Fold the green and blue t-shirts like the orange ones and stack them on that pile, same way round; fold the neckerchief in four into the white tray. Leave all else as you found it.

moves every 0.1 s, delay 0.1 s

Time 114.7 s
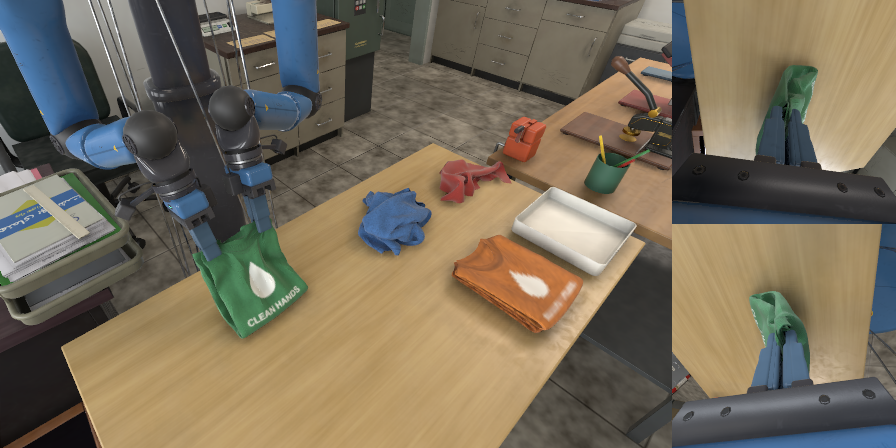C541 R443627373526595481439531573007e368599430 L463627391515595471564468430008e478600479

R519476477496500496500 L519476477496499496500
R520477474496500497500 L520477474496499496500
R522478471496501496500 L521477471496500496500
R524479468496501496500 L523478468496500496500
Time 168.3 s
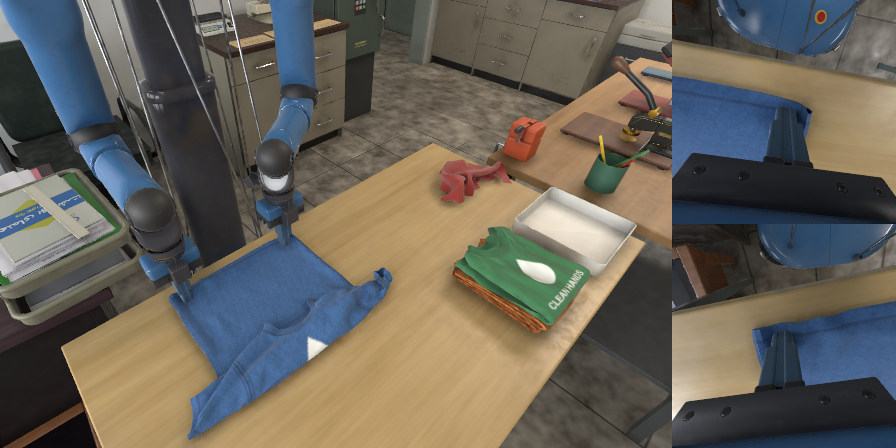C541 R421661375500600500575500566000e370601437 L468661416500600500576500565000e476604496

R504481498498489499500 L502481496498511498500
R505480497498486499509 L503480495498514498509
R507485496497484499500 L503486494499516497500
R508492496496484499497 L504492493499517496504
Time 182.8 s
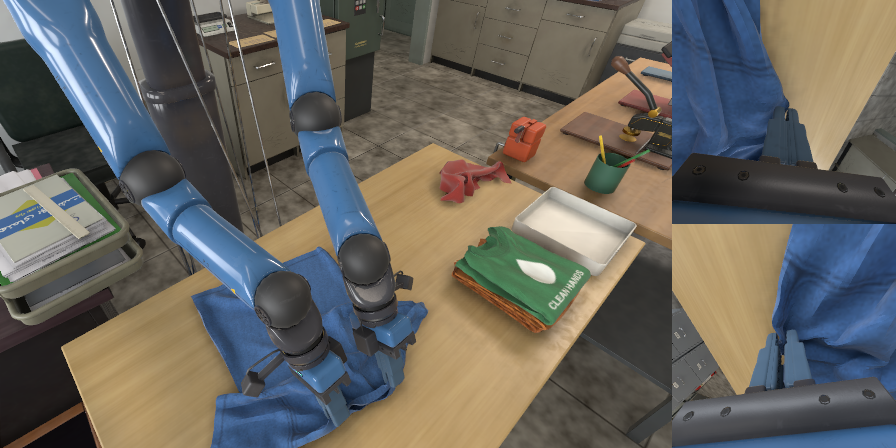C541 R499657313532590471443543570016e422593384 L524658328525590464561457434003e489585424

R506499494498501499510 L505499495499500498522
R507498492498500498500 L505498494498500499500
R509498490498500498514 L506497492497500498519
R511497487497500497500 L508497491497500497500
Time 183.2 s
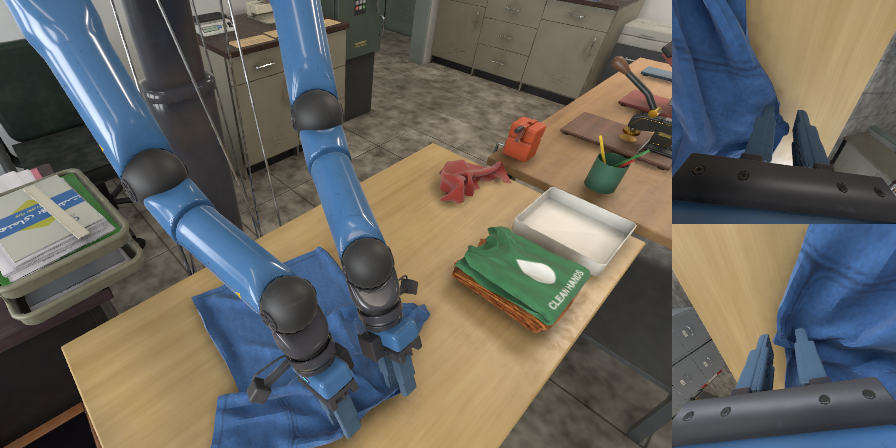C541 R503657310534589468444546569033e424591382 L526657325527588462560453435028e490583422

R513495486496500497503 L508497491497500497500
R509493489497500498500 L506493494497499498500
R504488494499500499500 L503488497
R498477499502500501500 L501478502501500501500
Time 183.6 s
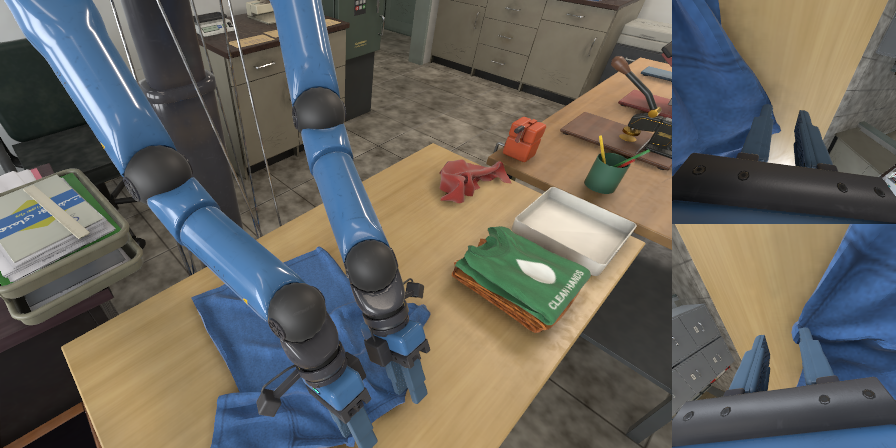C541 R507655304537586465446551567036e428587378 L529655321531586458559449438028e491581420

R495469501503500502500 L500469505503501502505
R496479501502500502500 L500479504503501502500
L500493502
hold
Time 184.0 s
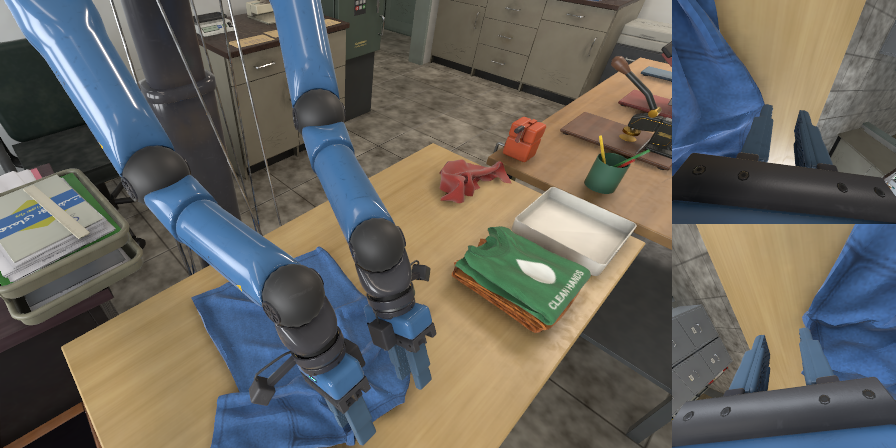C541 R506645304535588467445548568036e427588378 L529645323528588461559452435033e491583422

L500501499500500500497
R500499500
hold
L500499501500499500507
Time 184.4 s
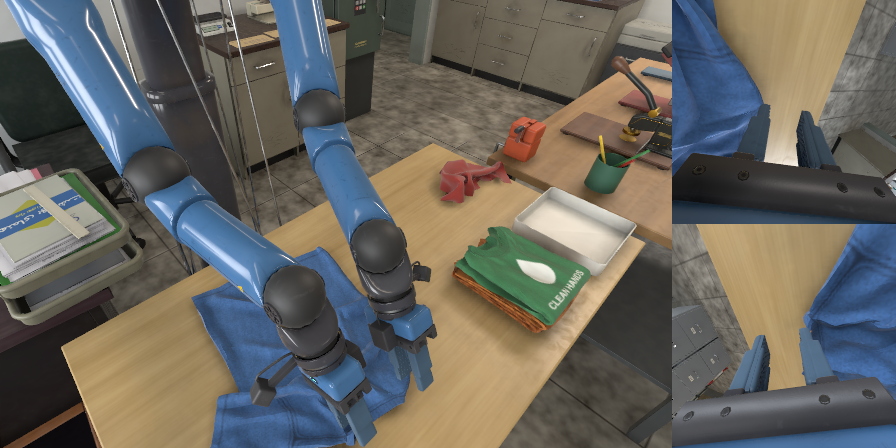C541 R506645304535588467444547568036e427588378 L529646322528588461559452435033e491583422

hold
hold
R493494504504505501496 L498494507501495504500
R485488509508510501491 L494487515502490507494
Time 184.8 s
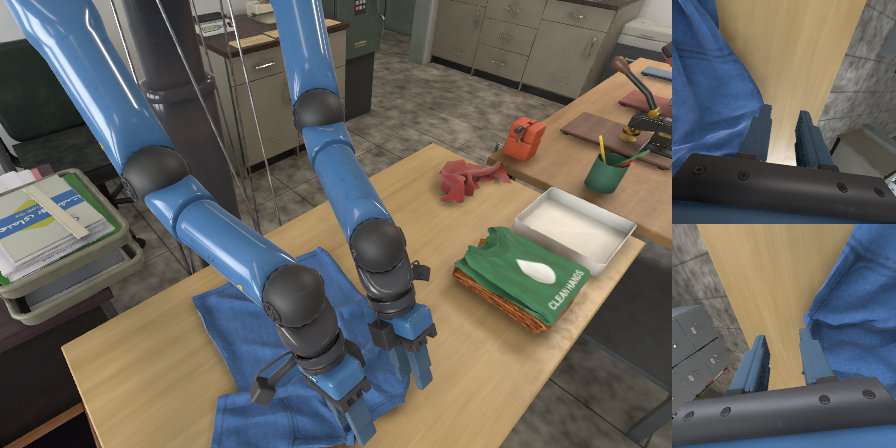C541 R505645304534588468445547569036e427588378 L529645323528588462561453436030e491583422

R476486516509513501500 L489486525502487509500
R468488524509514501486 L484488533502486509490
R462490530509515501500 L479490539502486509500
R459492534510515500495 L476492543502485510495
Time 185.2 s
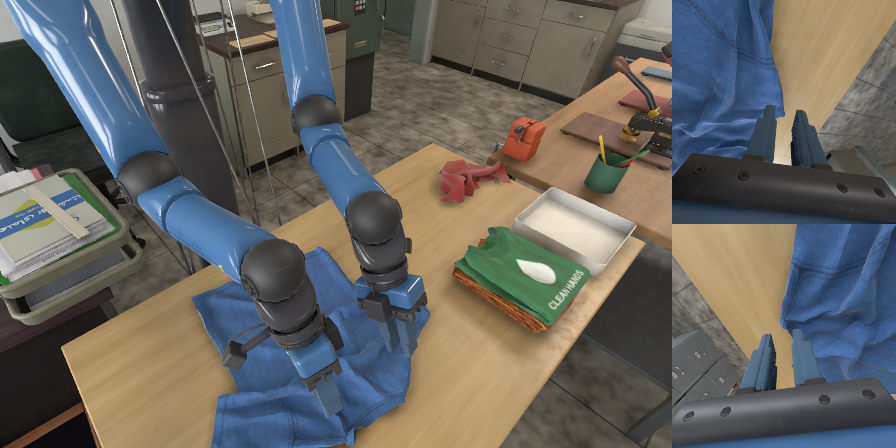C541 R494639313527593474460536584022e422592382 L524640335523592469578464449020e489588428

R460494535510515500500 L476495544502485510500
R462496535510515501497 L477497541502485509500
R466498532509515502500 L479498537502485508500
R471500529508515502500 L481500533503484507496
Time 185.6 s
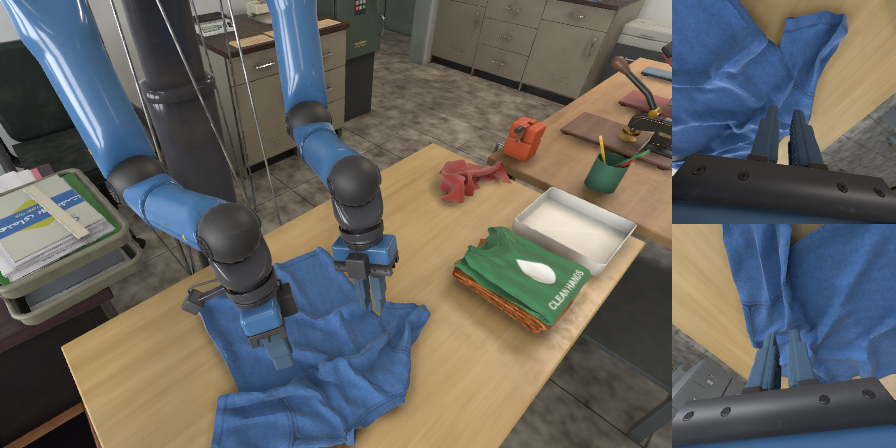C541 R477637328522596481481523596014e410600393 L514637353516596476592476468016e485597442

R474501528506516502500 L483501531503483506500
R474501527505517502496 L484501530503483505500
R475501526505517502500 L484501529503483504500
R475501526504517502500 L484501528502483504497
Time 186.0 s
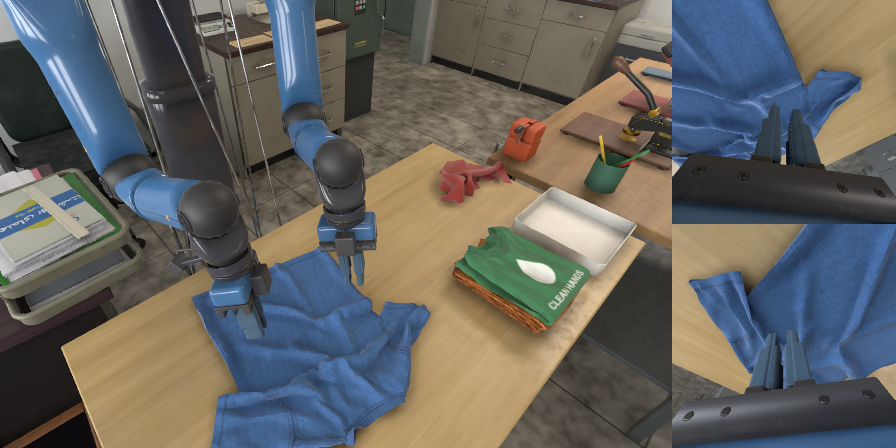C541 R465637340516598485506514599010e402603401 L506637367513598483599485492012e481601451

R476501526504517502500 L484501527502484504506
R476502526505517502500 L484502527503484504508
R477502525505516502500 L485502527503483505500
R478502524504516502497 L485502526502483505500
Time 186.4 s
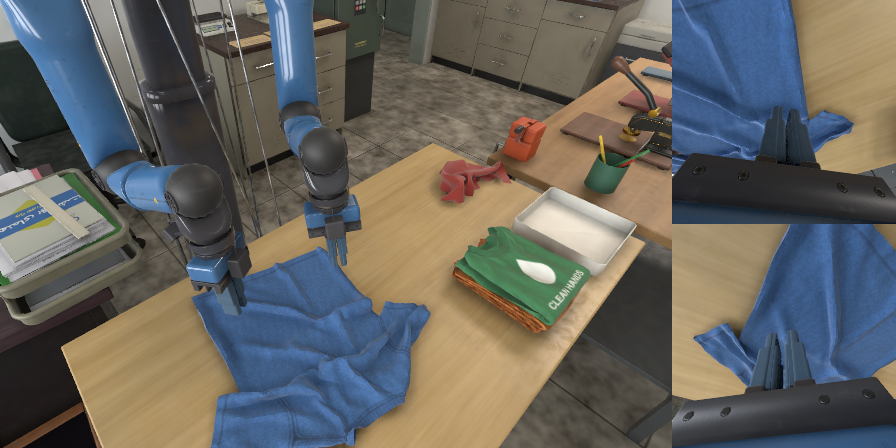C541 R453638353509599489534507594010e392606411 L499638381510599490598492520007e478604461

R478503524504517502500 L485503525503483504500
R478503524505517502500 L486504524503483504500
R479504524505517502500 L486504523502484504500
R480505523504516502495 L486504522502484504493
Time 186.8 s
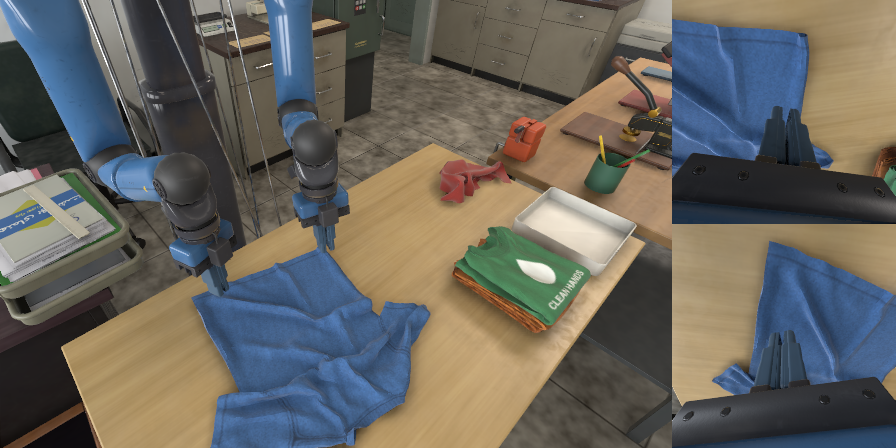C541 R444639363504600493554503584003e387606417 L493639390507600495591496542007e476605467

R481505521504515502500 L487505520503484504500
R484505518504514502500 L488506518503486504500
R487505514503512501500 L491505514502489503500
R491503510503508501500 L494503510501492502500
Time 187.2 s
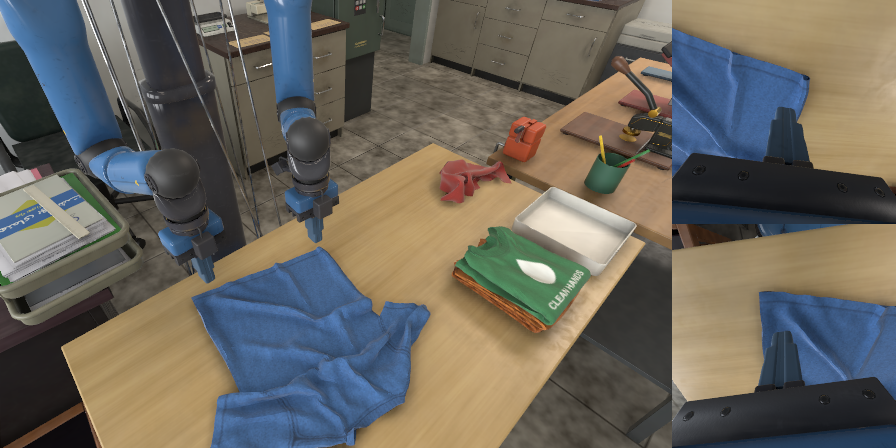C541 R437641372501600498572501570000e380605423 L487642399501600500579499561000e475606474

R496501506502504501500 L496501505500496501500
R499501502
R500500500500500500500
R500500500
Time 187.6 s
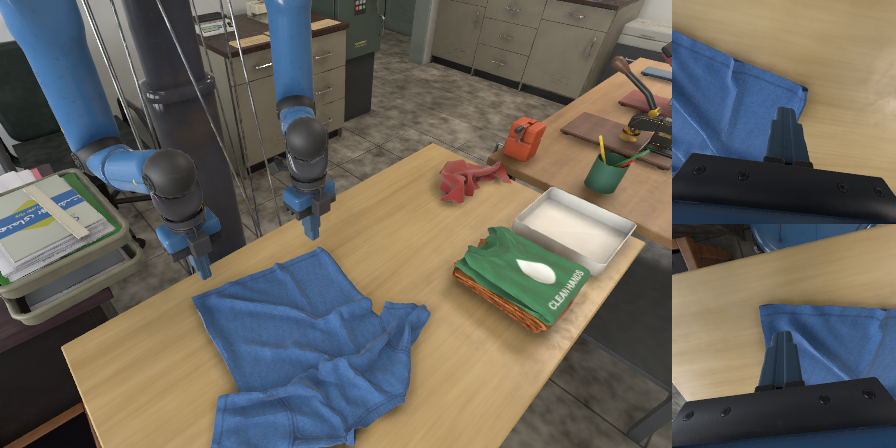C541 R435642374500600500576500565000e377605425 L486642401500600500575500566000e475606477

R499502500 L500502500
R497510500500501500500 L501510502500501500500
R496519499500503500500 L501520503500503500500
R495526498500505500500 L501526504500505500500
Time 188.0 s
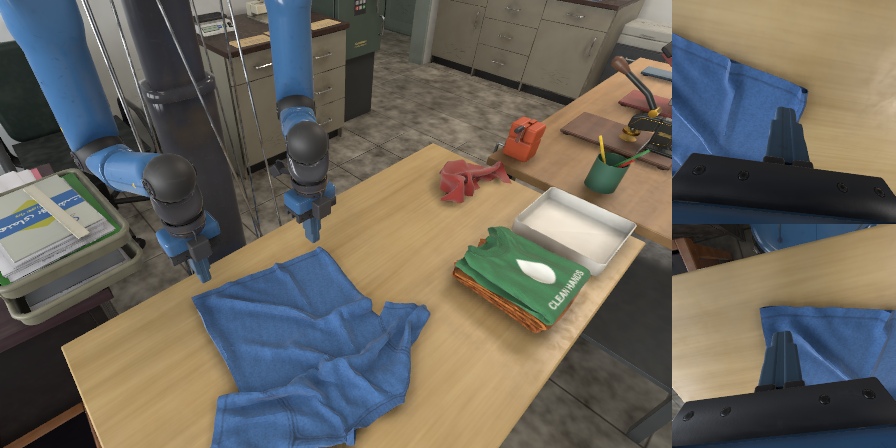C541 R434645374500600500577500564000e377605425 L486645401500600500576500565000e475606478

R495529498500506500500 L502529504500506500500
R496525499500506500500 L501525503500506500500
R498519500499505500500 L500519501500505500500
R499515500499504500500 L500515500500504500500
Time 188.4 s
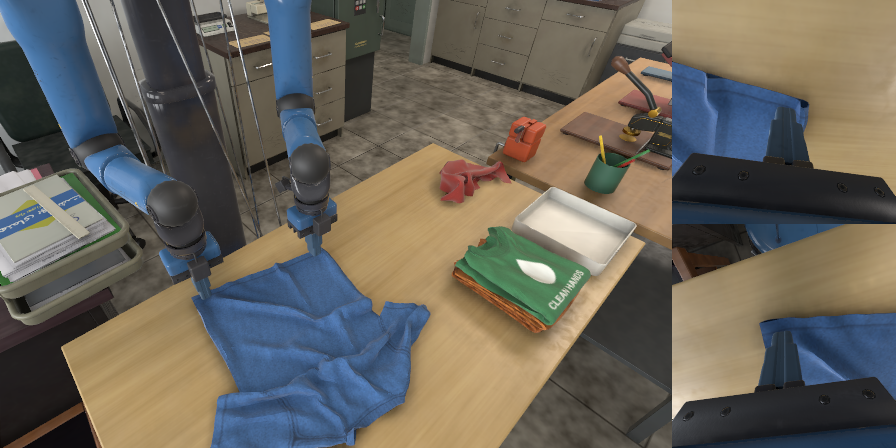C541 R432656373500600500582500557000e375604428 L487657403500600501582499558000e474606481

R500513500500503499500 L500512501500503500500
R500509500500503499500 L500508501500502500500
R499505500500502500500 L500505501500502500500
R498503500 L498504503
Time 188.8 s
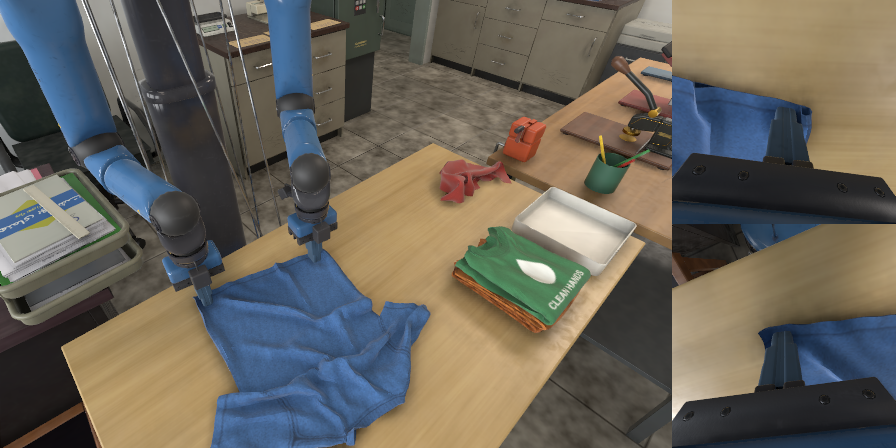C541 R432661373500600500585500553000e374604428 L487661403500600501584500554000e474606481

R496503500 L495504506
R494503501500499500500 L493504509500499500500
R492503501500498500500 L491504510500498500500
R491503501500497501500 L490504510501497500500
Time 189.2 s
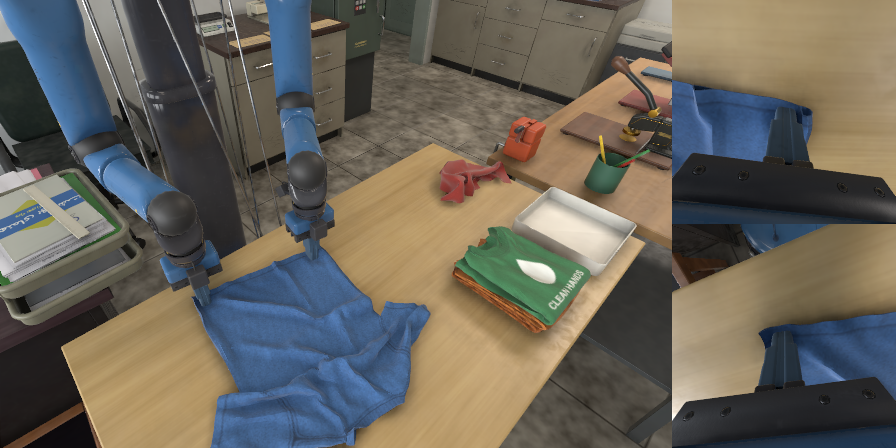C541 R431661373501600500584499554000e374604429 L485661405500600500584500554000e474606484

R491503502500496501500 L490504510501496500500
R491503502500496501500 L490504510501496500500
R491503501501497501500 L489504510500497501500
R490503501501497501500 L488504511500497501500
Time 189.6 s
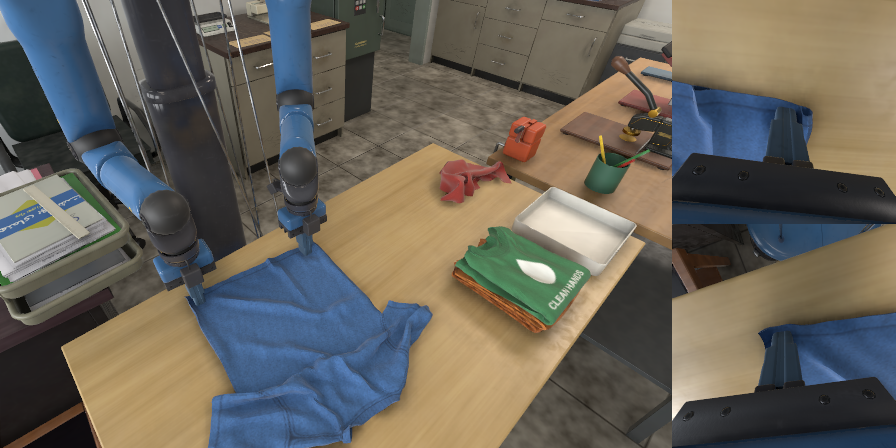C541 R428661373501600500581500558000e373603431 L481661409501600500581499559000e474605488

R489503502500497500500 L486504511501497500500
R489503502500497500500 L486504512501497500500
R489503502500496501500 L485504512501497501500
R488503502500497501500 L485504512501497501500
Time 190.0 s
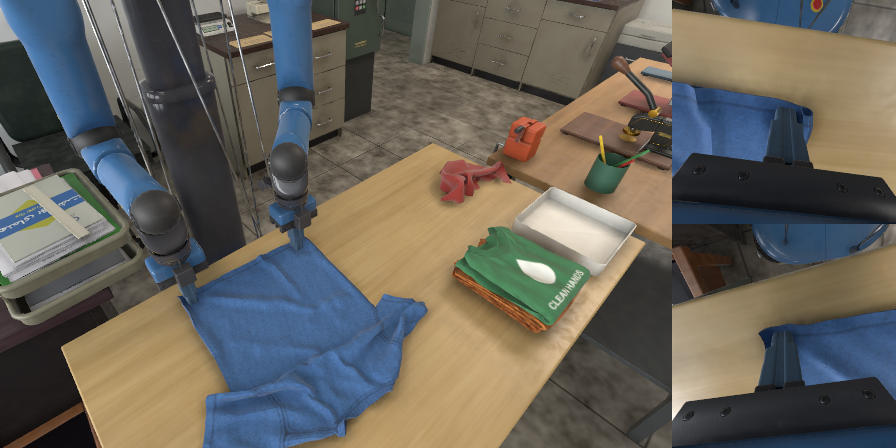C541 R424661374501600500579499562000e372602434 L475661413501600500578500562000e474605492

R489503502500497501500 L487504511501497500500
R491503502 L489504510501497500500
R492503502500498501500 L491504508
L495504505
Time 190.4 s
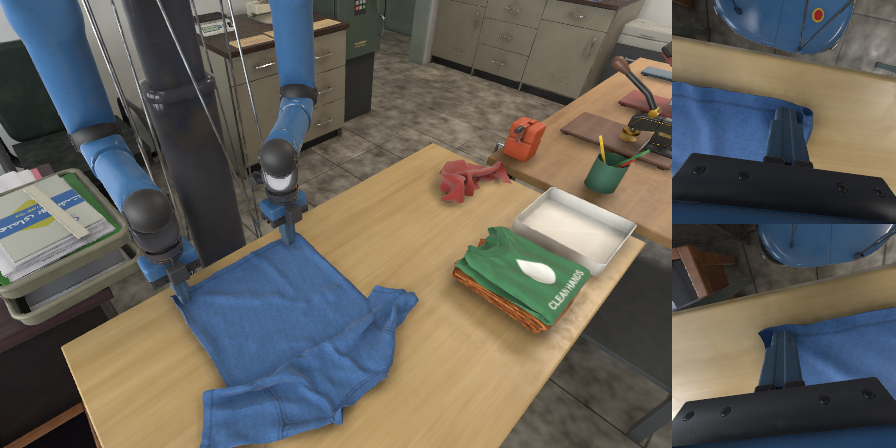C541 R420661375500600500576500565000e371602437 L470661417501600500576499566000e475604496

hold
R499503500501500500500
hold
hold
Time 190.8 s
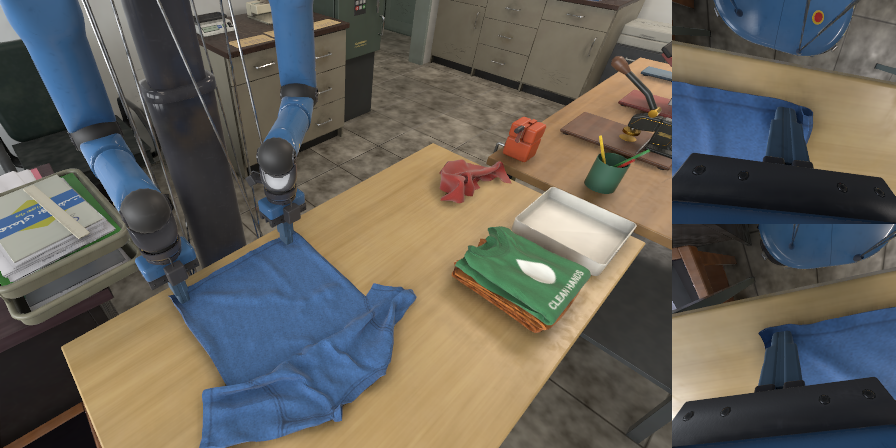C541 R420661375501600500576499565000e371601438 L470661417500600500575500566000e476604497

R499497500 L499498501
R500491499 L500492500
R502485497 L502486498
R504481495 L504482495
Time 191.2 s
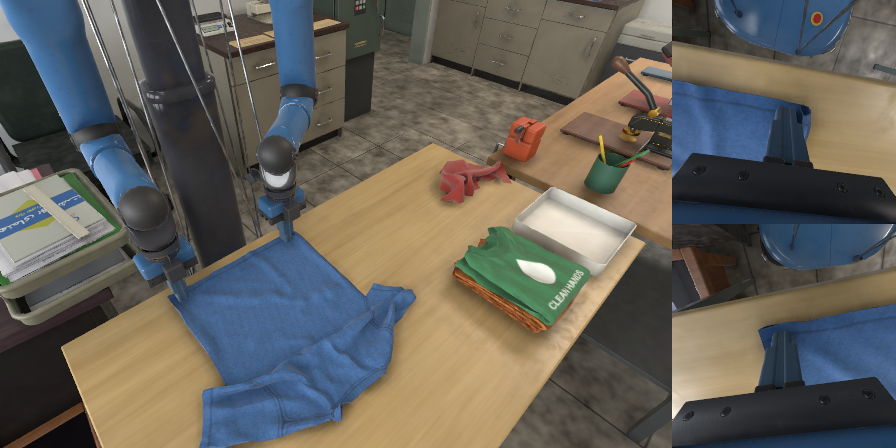C541 R420658374500600500576499565000e371602438 L470659417500600501575499566000e476604497

R506483494 L505483494
R507486492 L506485493
R509488490499500500500 L509488490499500499500
R511488488 L511489487
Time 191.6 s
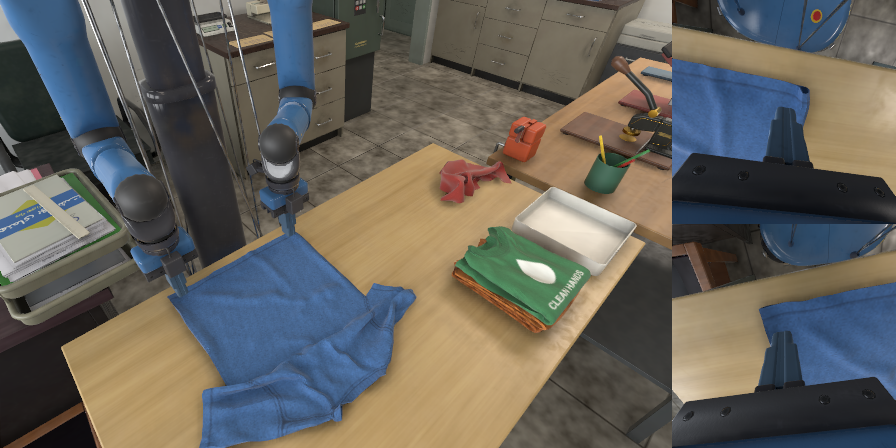C541 R422651371500600500576500565000e373603434 L472652414500600500575500566000e475605494

R513488486499500499500 L512489485
R515489484 L514489483499500499500
R517490481 L517490481
R519490480499500499500 L518490478
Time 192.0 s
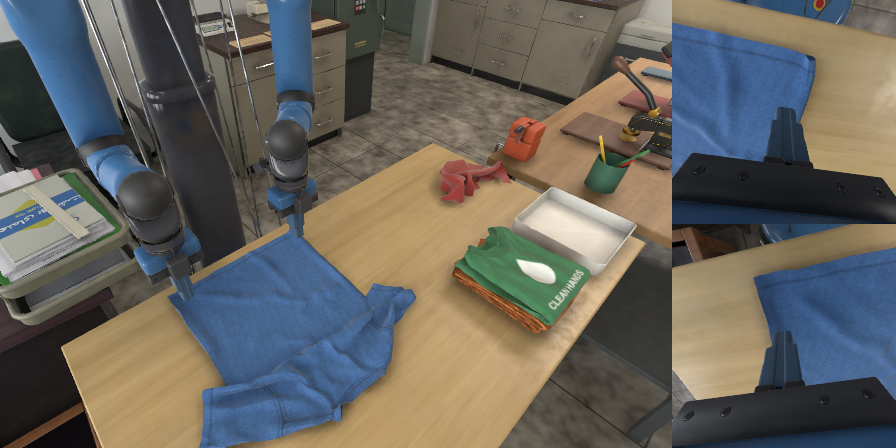C541 R428646365501600499576500565000e378604428 L478647407502600499575500566000e474606487

R522491478 L520490475499500499500
R523491475 L522491473
R525492473499500499500 L524492471499500499500
R527493472 L526492468
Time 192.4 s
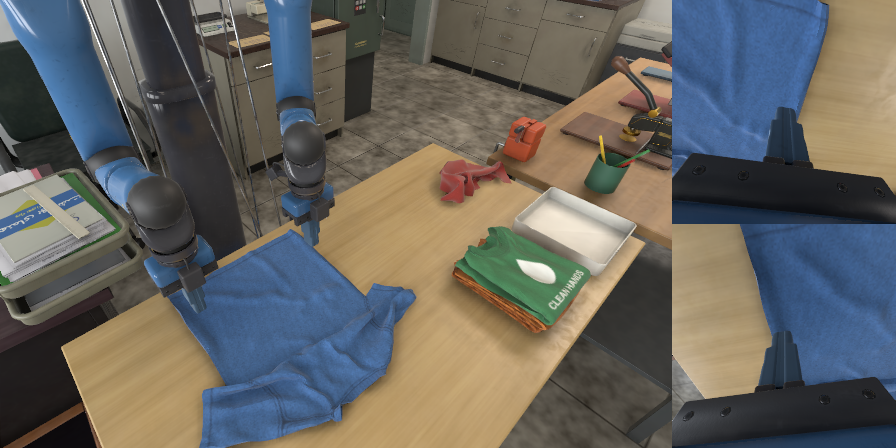C541 R438642354502600497576500565000e387606416 L487643396502600498575500566000e475606475

R529493470 L528493466499500499500
R531493468499500499500 L529494464
R533495466 L531495462499500499500
R534496464499500499500 L533495460
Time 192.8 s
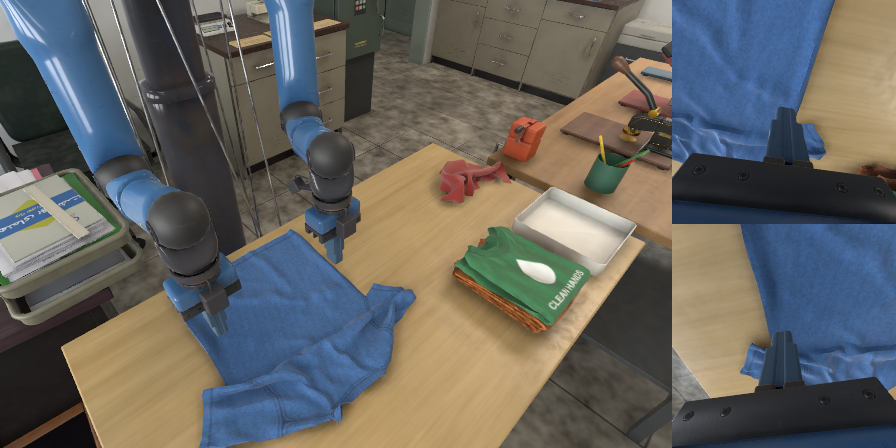C541 R451639340503600496576500565000e399604403 L500640380503600497575500566000e479603459

R534496464 L532496461499500499500
R532497467499500499500 L530497463
R526498473 L525498470499500499500
R518499481499500499500 L518499478
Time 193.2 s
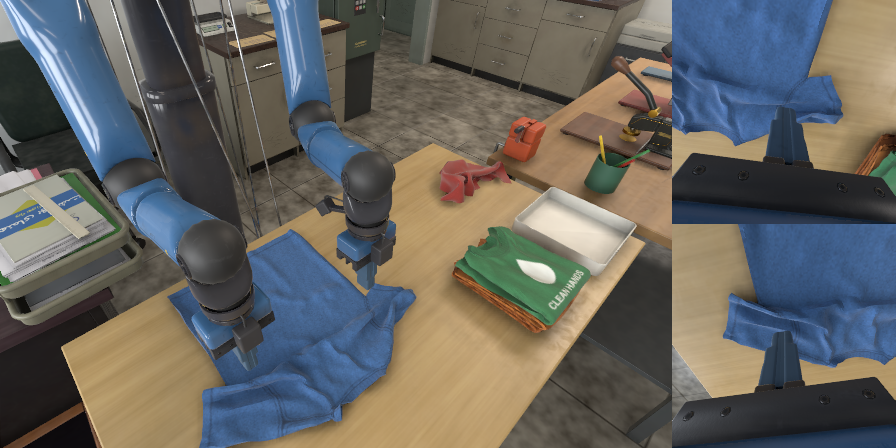C541 R466638325504600496576500565000e412598388 L514639363504600496575500566000e486597442

R509499490 L509499489499500499500
L502499497
hold
hold
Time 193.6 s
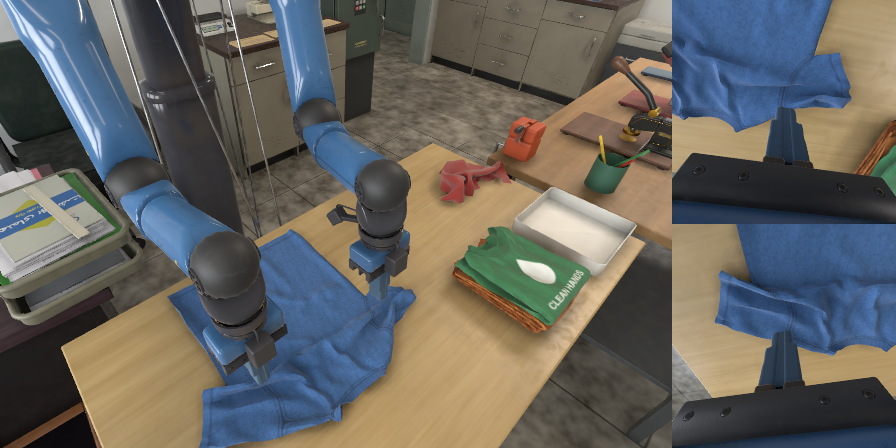C541 R470638321505600495576500565000e416595383 L517639359505600496575499566000e489593436

R500500500
hold
R503505498 L501505497
R507514494 L503514492
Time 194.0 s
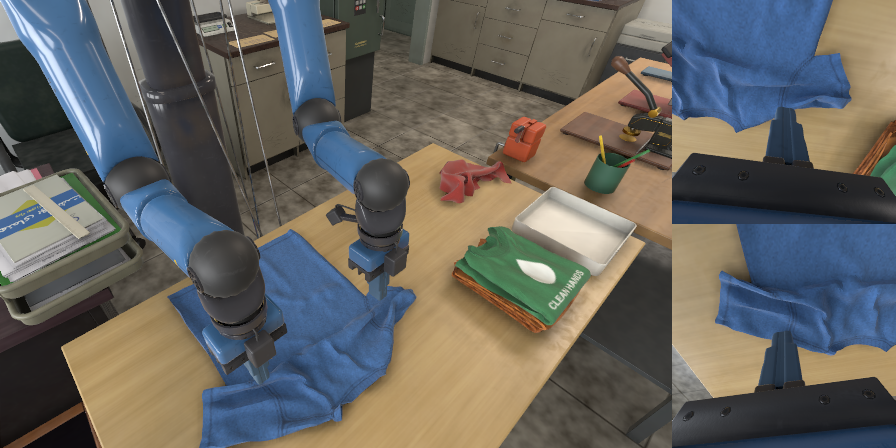C541 R470638321505600495576500565000e416595383 L517639359505600495575499566000e489593436

R511522489 L505522488
R513528486 L506528485
R513528487501500501500 L506528485500500501500
R510525490 L505525489
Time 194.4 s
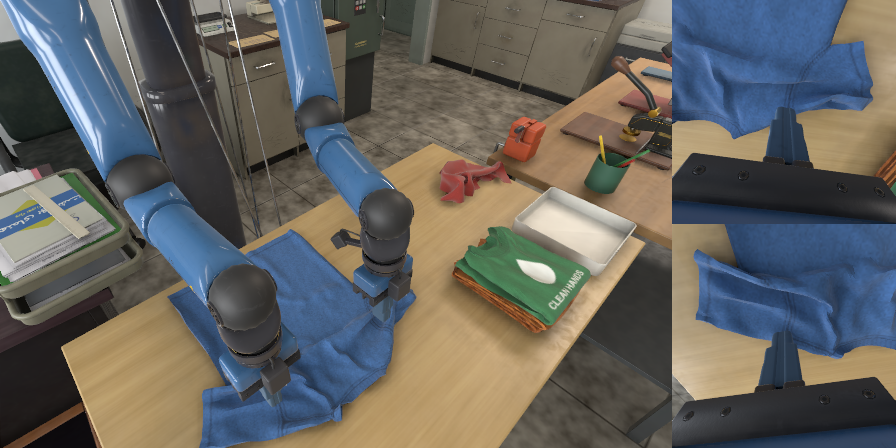C541 R474649316504600496576500565000e419592379 L519649353504600496575499566000e491590432

R506521494 L503521493500500500500
R502518498 L501517498
R501514500 L499514500500500500500
R500512501 L499511500
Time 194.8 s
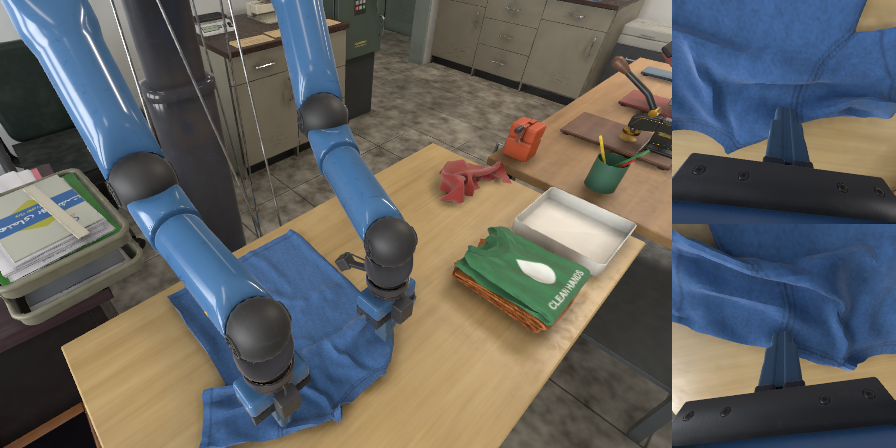C541 R477658313503600496576500565000e423588375 L521659350504600497575499566000e493587427

R500509500 L500508500
R500506499 L501506500
R501503497 L503504500
R502503495 L506504499
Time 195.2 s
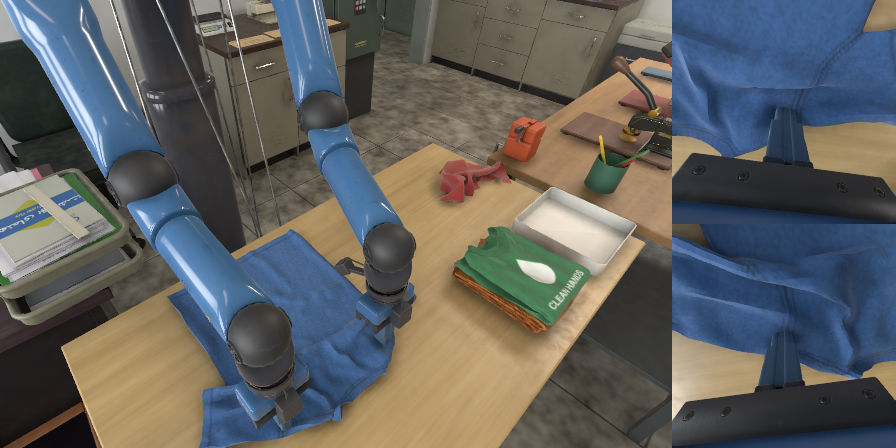C541 R477661313504600496576500565000e423588375 L521661350504600496575500566000e493586426

R504503491 L510504497
R505503489 L512504496
R505503489 L512504496
R504503491 L510504498
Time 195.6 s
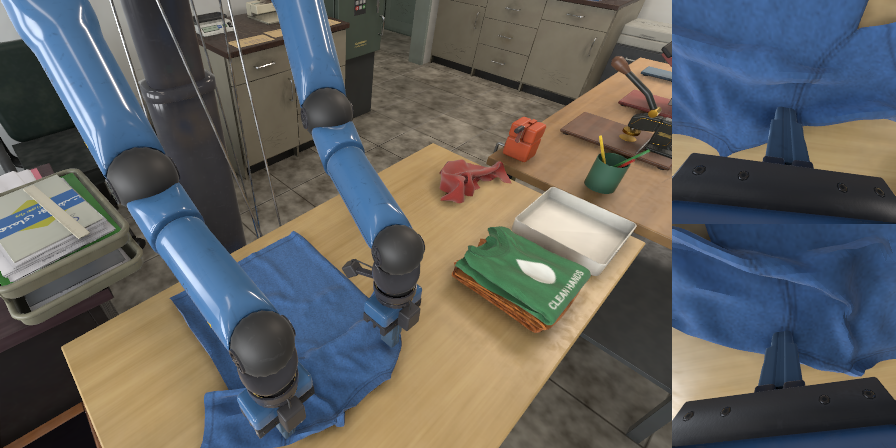C541 R479661310504600496576500565000e426585371 L524661349504600496575500566000e495583424

R503500494 L507502499
R501496497 L504498500
R500490499 L502491500
R499483501 L500483501
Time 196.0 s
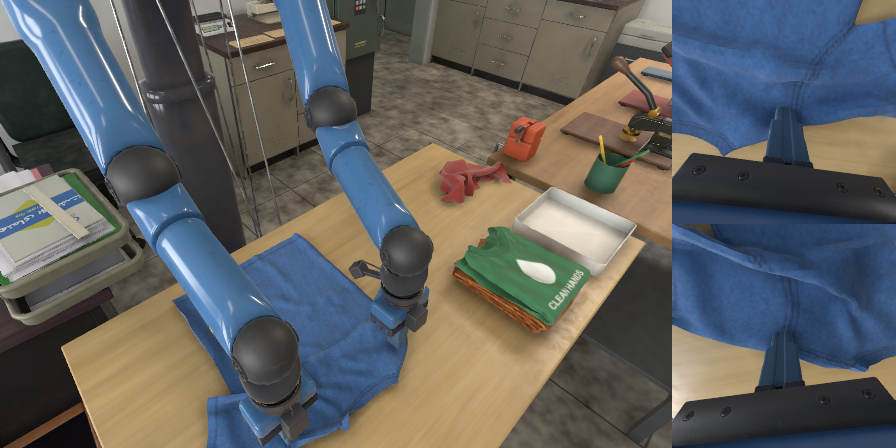C541 R480660308504600496576500565000e427582369 L527660348504600497575500566000e497582422

R499480502 L499481502
R499482502 L499483502
R499489501 L499489501
R500496500 L499496500
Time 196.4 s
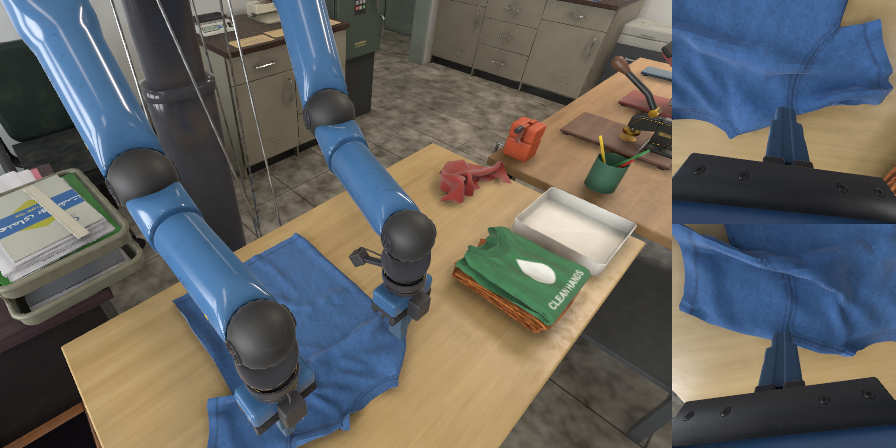C541 R479652308504600496576500565000e426584371 L527653349504600496575500566000e496584425

hold
hold
hold
R497499512500497500514 L500499501500497500514
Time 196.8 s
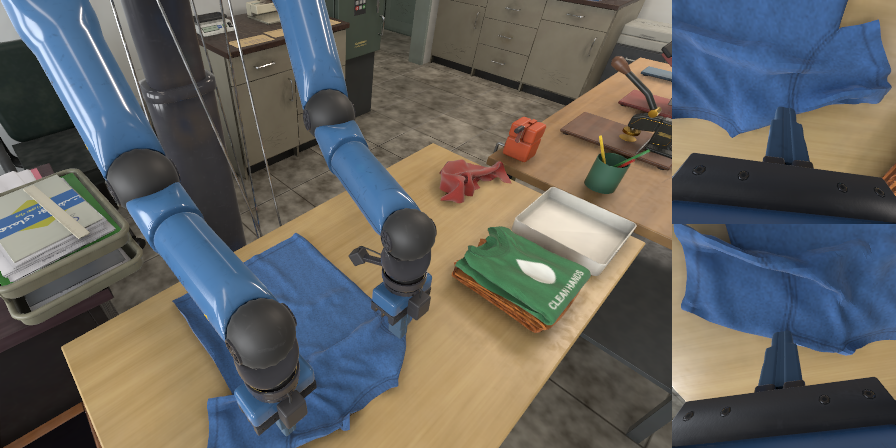C541 R479652308504600496576500565000e426584371 L526652348504600496575499566000e496584425

R495499524500494500508 L500498501500494500509
R493499533500492501500 L500497501500492500500
R492498539501490501511 L499497501500491500514
R492499542501490501500 L499498501500490500500
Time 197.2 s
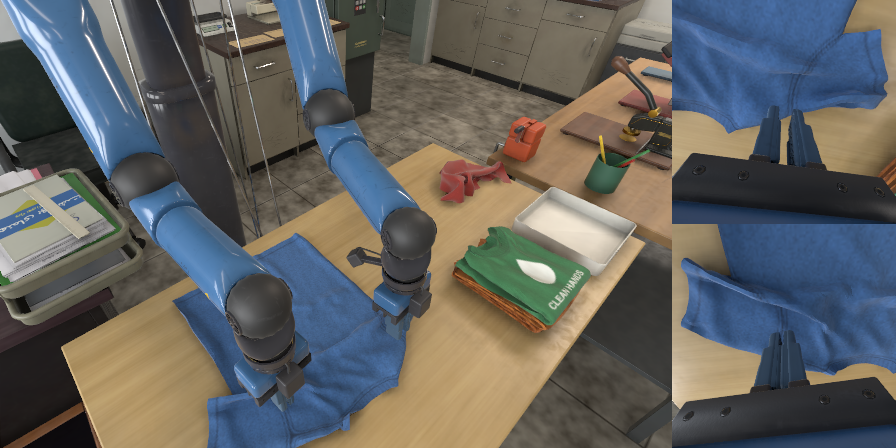C541 R477651319503600497569500572006e422591378 L526652349504600497569499573014e496584425

R492499543500490501509 L500498501500489500506
R491499543501489501500 L500497500500489500500
R491499542501489501513 L499497500500490500505
R492499542501490501500 L499497501500490500500
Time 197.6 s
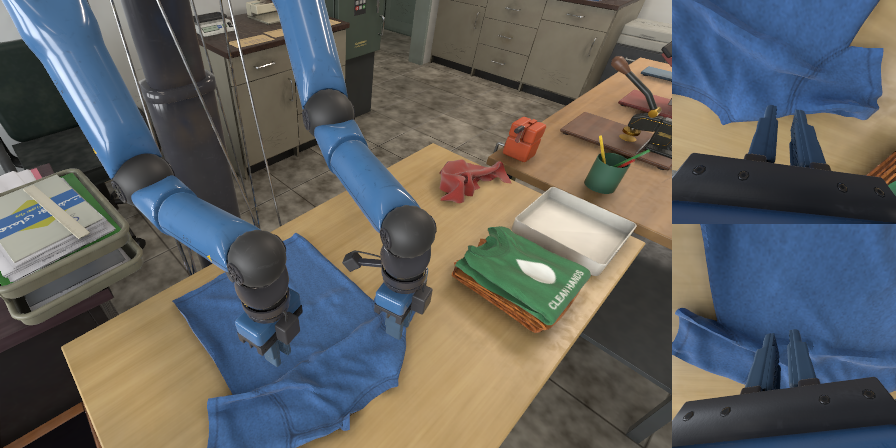C541 R473651338503600498556501583019e414599391 L526651349504600498556499583024e495584425

R491499542501490501504 L500498501500490500506
R491499542501490501500 L500498501500490500500
R492499543501490501504 L499497501500490500505
R492499543501489501500 L499497501500490500500
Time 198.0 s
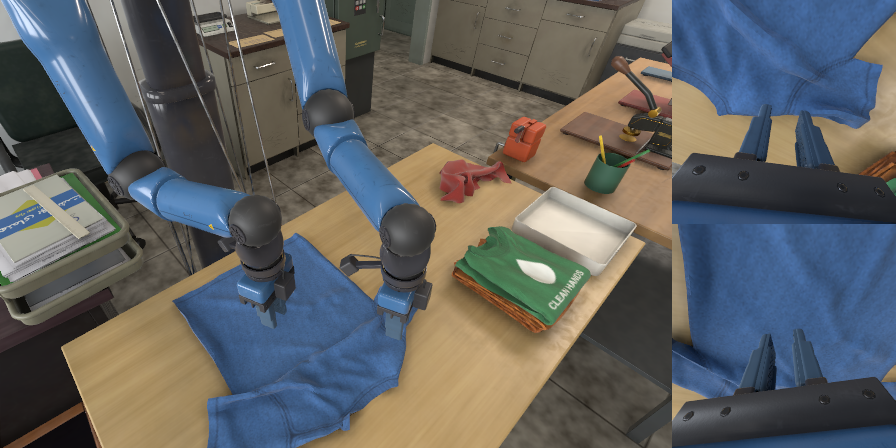C541 R470650357501600499543501590027e405603403 L526650349505600499542499591035e495584425

R491499541501489501503 L500498500500489500504
R491499539501491501500 L500498500500490500500
R493499536501492500500 L499498501500491500503
R495499528501493500500 L499498501500493500500
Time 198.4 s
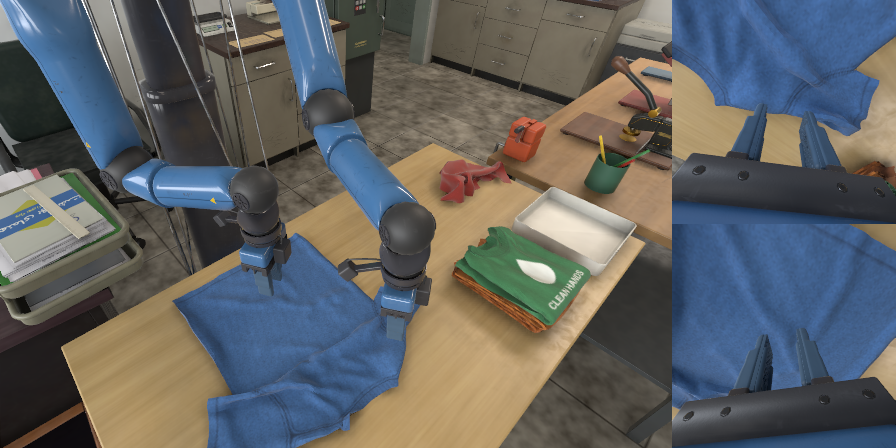C541 R466650375500600499528501596030e397605411 L526649349505600499527499596042e495584424

R496499520501495501500 L500498500500495500500
R497500511501497501500
R499500504501499500505 L500500500
hold
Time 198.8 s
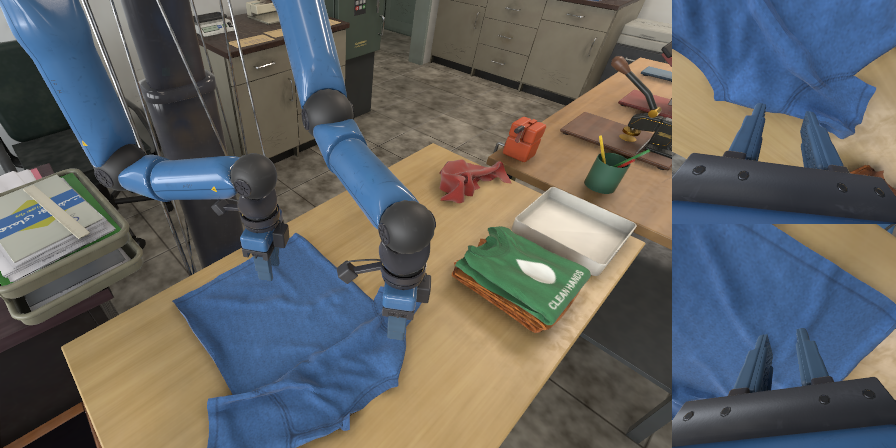C541 R464649383500600500522500598030e393606413 L526648350505600500521499598042e495584424

hold
R500500499
R500500500500500500504
R500500500500500500497
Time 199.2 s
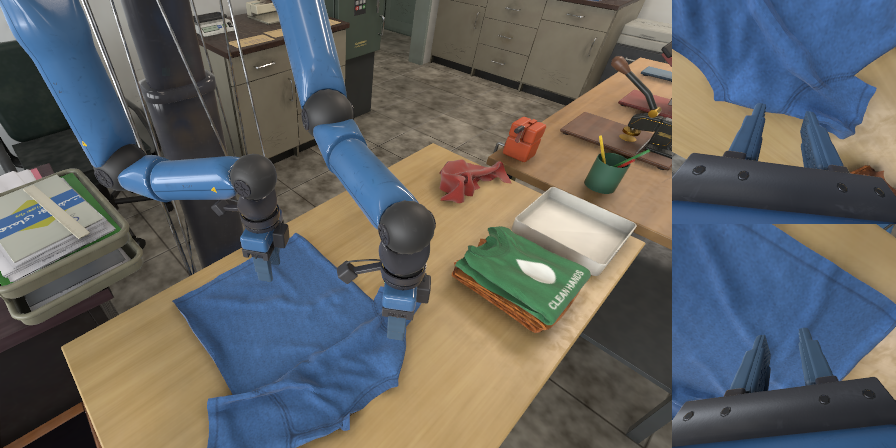C541 R465649383500600500522500598035e393606413 L526648350505600500521499598042e495584424

hold
hold
B500500499
B500501493
B501503482
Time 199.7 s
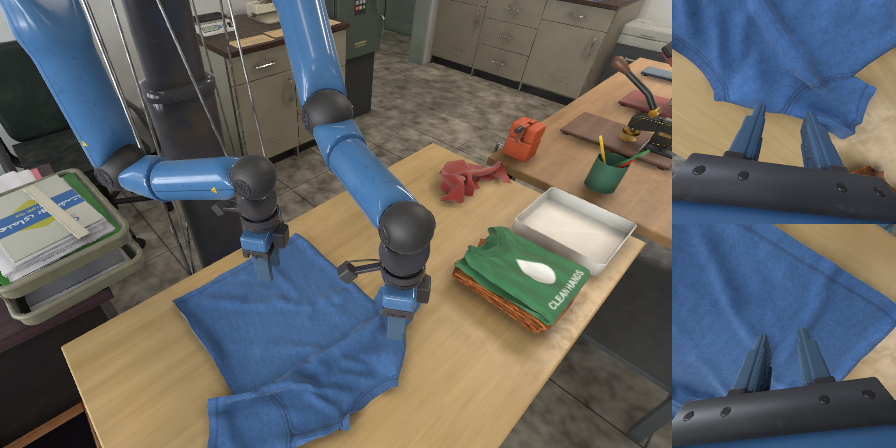C541 R465649382500600501522499598032e393606413 L526648349505600500522499598042e495584424

B502505470
B503506458
B504507447
B504509439
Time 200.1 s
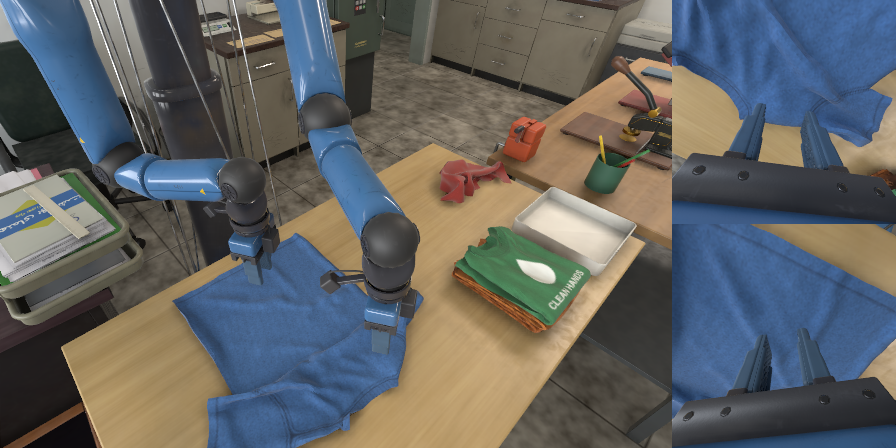C541 R458649379500600500533500594032e389606418 L515648339505600499532499595042e492584415

B505510432
B505510428
B505510426
B505511426
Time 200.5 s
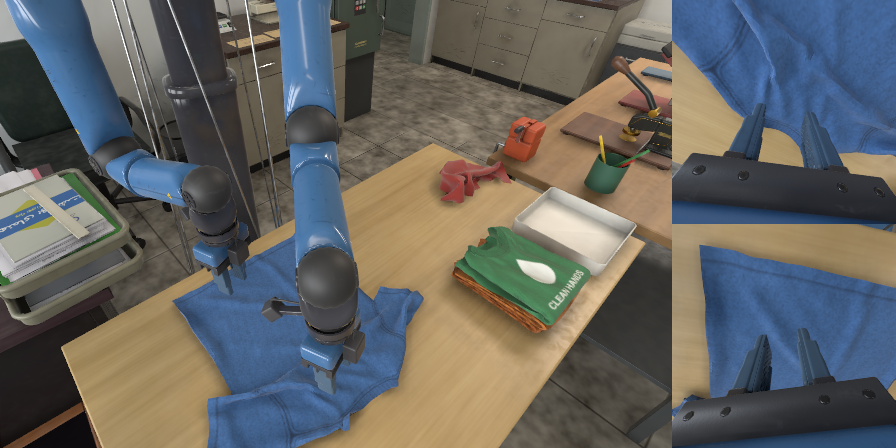C541 R444649373500600501552499585032e385606426 L491648322504600498551499586042e485584401

B505510429
B505509435
B504508442
B503508451
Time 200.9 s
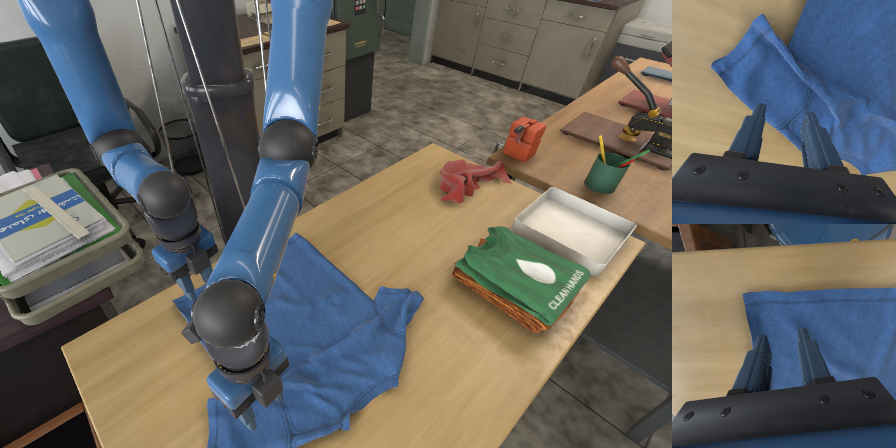C541 R430649370500600500567499574032e383606433 L467648312504600497567499575042e477584392

B503506462
B502504474
B501501487
hold
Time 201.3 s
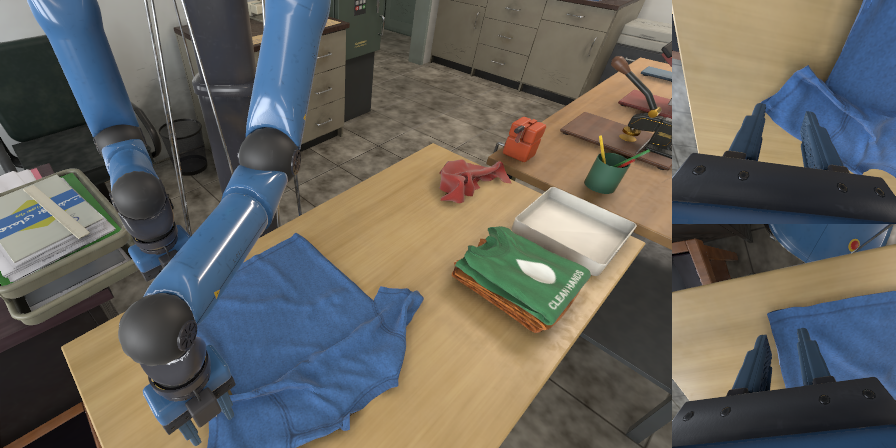C541 R422649370500600500576499565032e382606438 L451648307504600497575499566042e471584386

hold
hold
hold
R500507499 L502509496501500501500
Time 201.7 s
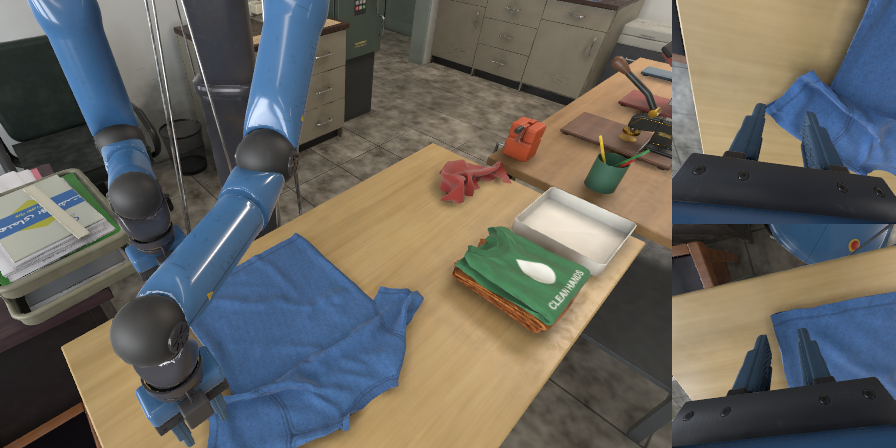C541 R421649370500600500576499565032e382606438 L450648307504600497576499565042e471584386

R500515498 L503519491501500501505
R499520497500499500500 L503523489501500502500
R499520497 L502523491502500503500
R500517499 L502519495
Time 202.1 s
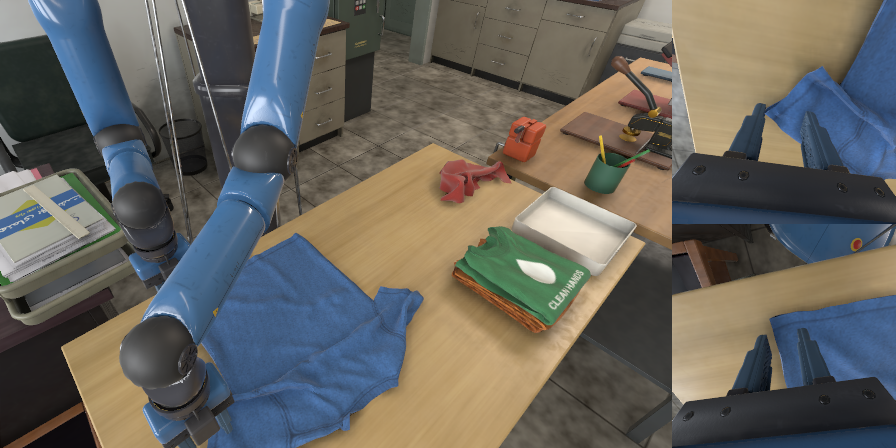C541 R421655369500600500576500565032e382606438 L451655304502600498576500565043e471579380

R500513500 L502514498500500501497
R500508501 L501508500500500500500
R500505501 L500504500
L500505501
